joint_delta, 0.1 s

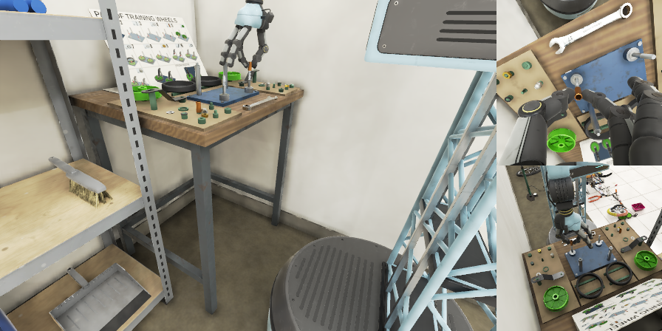R joints 39 34 15 115 -9 32 -78, 592 -248 922, 3 5 -100, 50 86 6, 9, tips 0 -19 175, 30 94 176, 0 13 178, -30 95 177. Torso joints 530. Base. Camera 146 586 1012, 40 -78 -49, -88 -48 3

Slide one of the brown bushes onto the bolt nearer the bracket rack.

R499502499501499496501491t500507498i500500500m500488496r500500500
